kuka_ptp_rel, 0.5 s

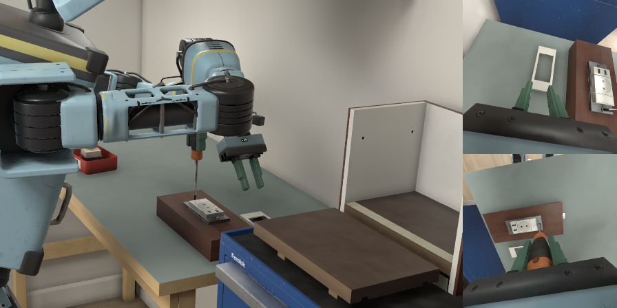R joints 109 4 -83 94 -89 97 -106, 407 59 203, 2 0 -100, -27 96 0, 33. L joints 82 34 -69 85 -89 60 -39, 561 77 85, 12 -63 -77, -98 -18 0, 30. Torso joints 471. Base. Camera -88 -1563 728, 32 90 -31, 95 -32 5

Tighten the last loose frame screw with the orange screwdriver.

R: PTP_REL {A1 1.50, A2 -0.53, A3 -1.19, A4 -1.10, A5 1.56, A6 -0.75, A7 62.31}
R: GRIP(0.0)
L: PTP_REL {A1 0.26, A2 0.11, A3 0.09, A4 0.27, A5 -0.04, A6 0.11, A7 0.21}
SET_torso({t1 -1.2})
